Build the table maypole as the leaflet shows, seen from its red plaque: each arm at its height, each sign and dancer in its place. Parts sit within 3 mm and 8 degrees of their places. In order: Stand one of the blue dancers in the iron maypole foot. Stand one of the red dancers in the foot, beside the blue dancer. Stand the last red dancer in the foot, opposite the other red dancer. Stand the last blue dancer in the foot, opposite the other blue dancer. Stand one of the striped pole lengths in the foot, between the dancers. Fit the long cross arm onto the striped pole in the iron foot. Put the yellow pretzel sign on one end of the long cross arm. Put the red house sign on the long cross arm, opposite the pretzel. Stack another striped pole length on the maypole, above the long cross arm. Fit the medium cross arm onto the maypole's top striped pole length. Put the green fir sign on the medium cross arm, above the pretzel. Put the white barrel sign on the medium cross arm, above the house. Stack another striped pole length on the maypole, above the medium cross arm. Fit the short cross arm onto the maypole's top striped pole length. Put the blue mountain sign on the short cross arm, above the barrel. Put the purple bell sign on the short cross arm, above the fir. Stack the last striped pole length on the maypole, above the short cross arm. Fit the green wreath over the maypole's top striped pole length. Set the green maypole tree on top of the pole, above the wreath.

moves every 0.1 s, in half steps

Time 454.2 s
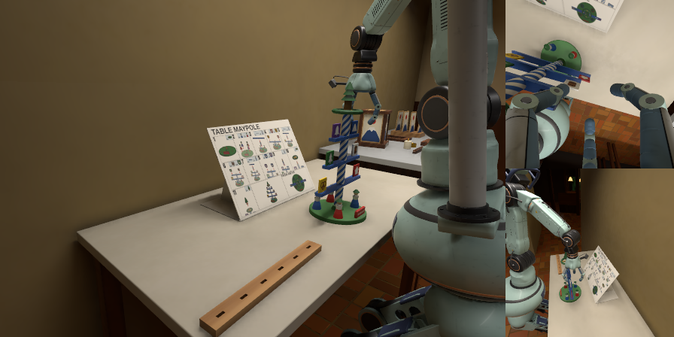C515 R586530508499600500581501559070t500457647i537522647m463522647e602420435

R525606506502510499500
R512608503
R504596501
R500574498500500500500
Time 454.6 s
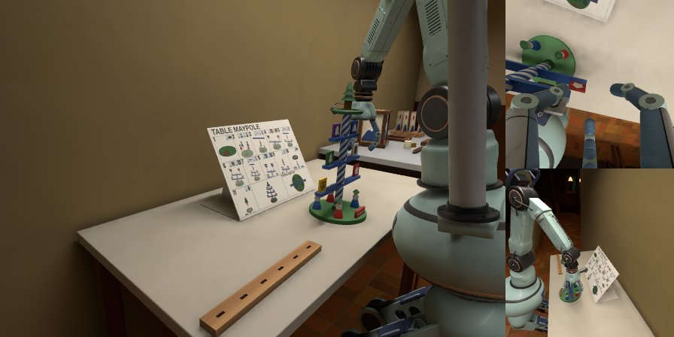C515 R589551509500600500583500556070t500457647i537522647m463522647e598423450

R499548498
R498522500
hold
R500500498
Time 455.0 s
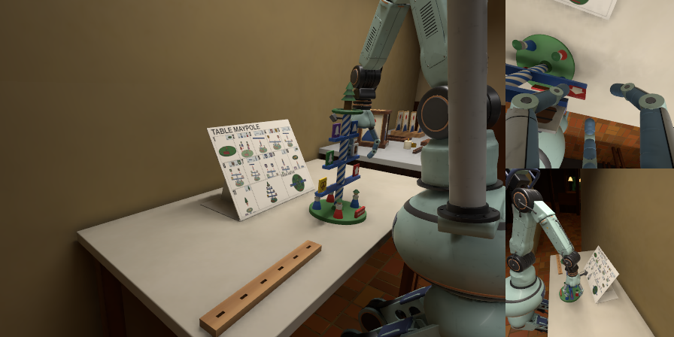C515 R588556508500600500583500556070t500457647i537522647m463522647e597425455

hold
hold
R502500499
R505500497
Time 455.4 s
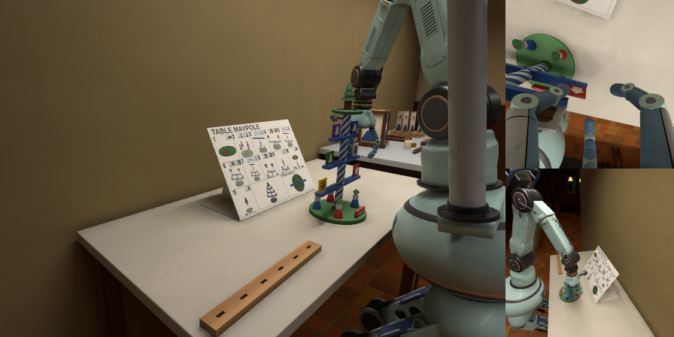C515 R589556508500600500583500556070t500457647i537522647m463522647e597425455

R505500495
R503500495
R503500497
R505500497
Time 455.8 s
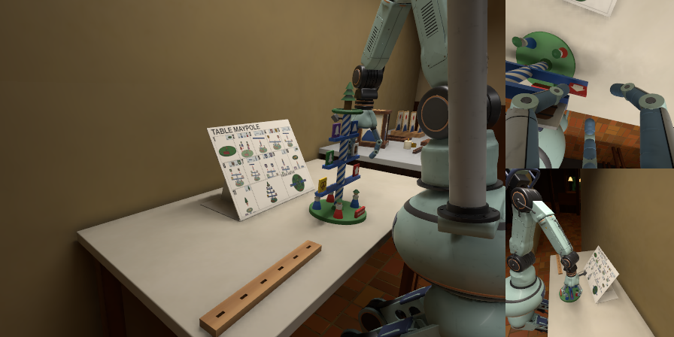C515 R590556507500600500583500556070t500457647i537522647m463522647e597425454

hold
hold
hold
R495500503
R492500506
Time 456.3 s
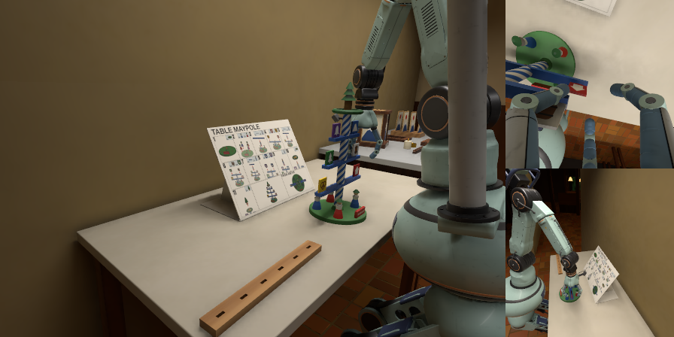C515 R590556507500600500583500556070t500457647i537522647m463522647e597425454

hold
hold
hold
R500472500t500506500i495497500m505497500
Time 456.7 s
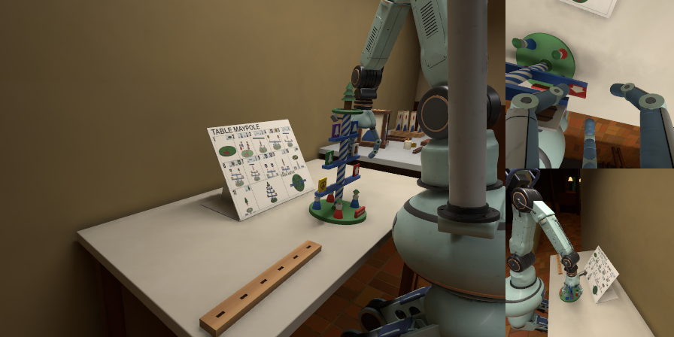C515 R589556508500600500583500556070t500457647i537522647m463522647e597425454

R500444500
R500418498t500506500
R498404500t500506500i495497500m505497500
R488400499500496500500t500502499i498499499m502499499
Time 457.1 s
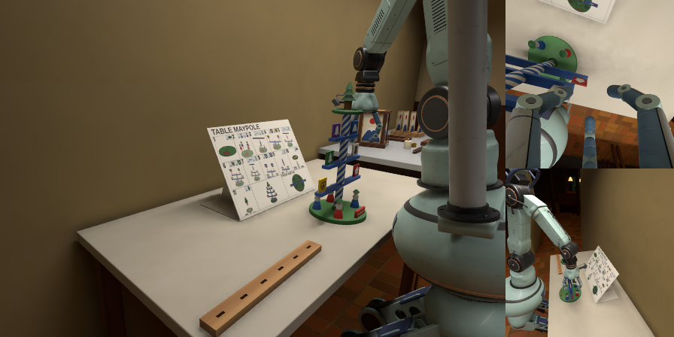C515 R589540508499600500583500556058t500464647i532519647m468519647e600421442

R474402497500492500500t500506498i493496498m507496498
R454410495498488500500t500501500i499499500m501499500
R438418493498482500500t500506499i493496499m506496499
R427426488500476500500t500509498i489494497m511494497
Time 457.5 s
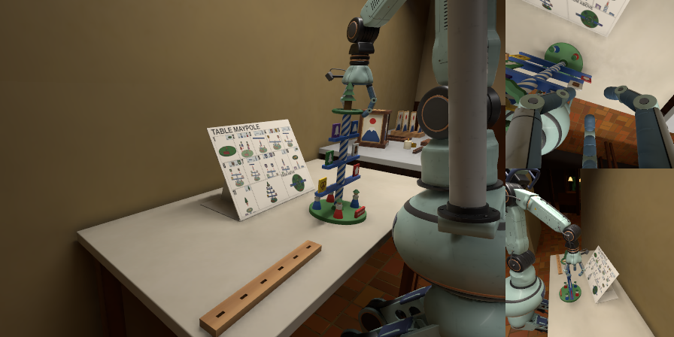C515 R580520507500600501577500563049t500468646i528516646m472516646e603420431

R422436480500474500500t500499500i501500500m500500501
R417450471498470500500i504502501m496502501
R413462461498466501500
R417472454500464502500i503502501
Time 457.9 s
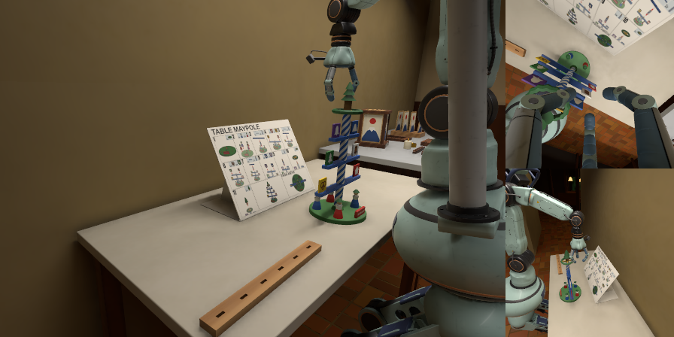C515 R562508501500600501561499579048t500468646i527516646m473516646e606419430

R423476445500464502500
R433478438498464501500
R441478431498464501500
R451478424498464501500
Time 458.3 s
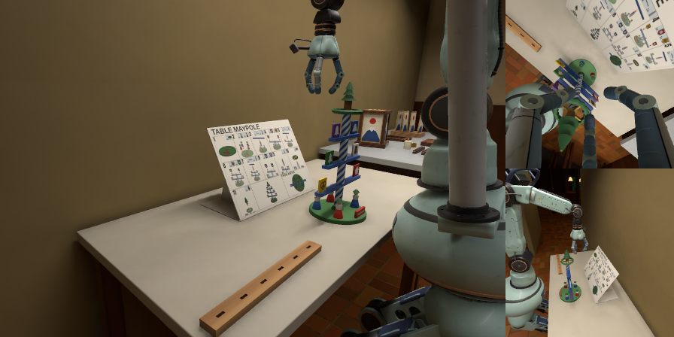C515 R548503488500600501538499592050t500467646i528516647m471516646e609419429

R460478415498464501500
R470480408500464502500
R477480403498464501500
R486480401498466500500
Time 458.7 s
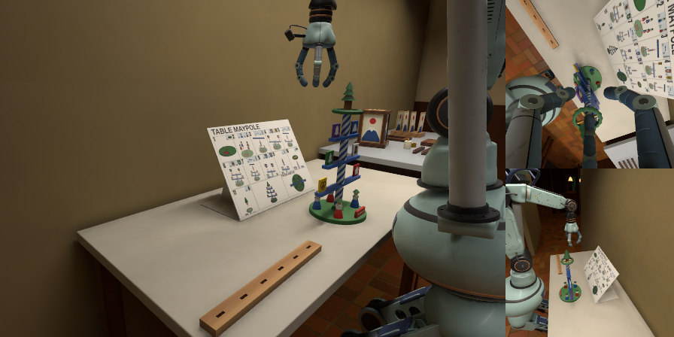C515 R541498468500600501512499599050t500467646i528516647m471516646e617419429

R491482405498470500500
R499488423498478500500
R501492447498484501500
R501498473
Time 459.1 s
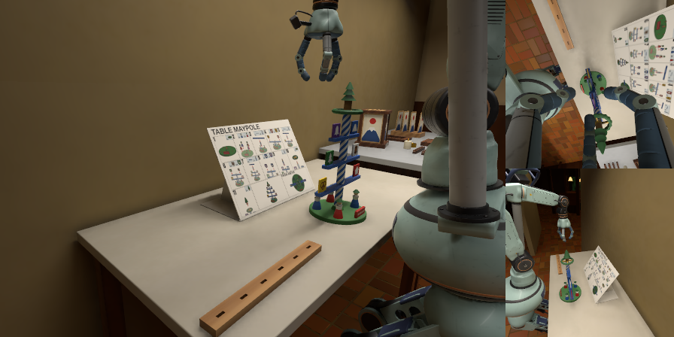C515 R540494452500600502495498600050t500467646i528516647m471516646e624420431

R501500490
hold
hold
hold
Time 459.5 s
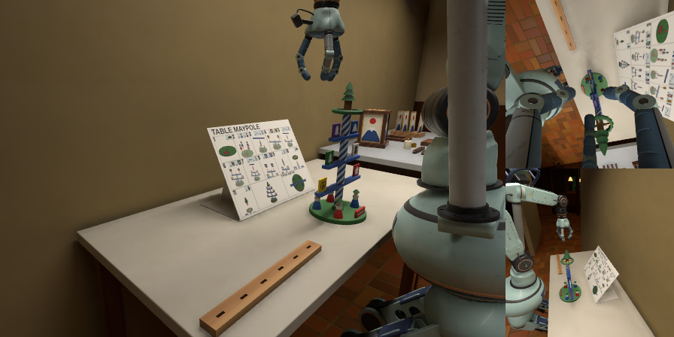C515 R540494451499600501494499600050t500467646i528516647m471516646e625420431

hold
hold
hold
hold
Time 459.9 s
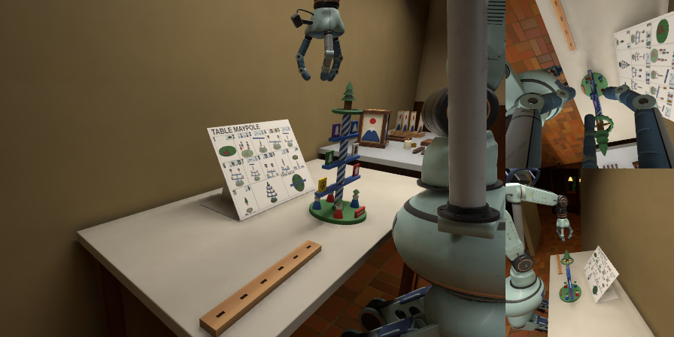C515 R540494451499600501494499600050t500467646i528516647m471516646e625420431

done
